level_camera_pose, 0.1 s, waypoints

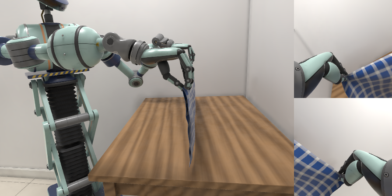R 98 109 531, 46 86 -21, 85 -49 -17, 0, tips 16 34 124, 22 49 125, 5 48 126, -12 47 121. L 228 107 1121, 38 90 -20, -90 41 15, 0, tips 15 -40 125, 22 -50 126, 4 -49 125, -12 -47 122. Camera 1117, -2 25 97, 100 8 0
R524527383546586479585451483000t500500500i500500500m500500500r500500500 L557527530538590480410541515000t500500500i500500500m500500500r500500500

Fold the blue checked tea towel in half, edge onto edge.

R524527383546586479585450483000t504536482i496476487m500487493r500501501 L557527530537591480410540516000t506460477i496524487m501511494r500499500
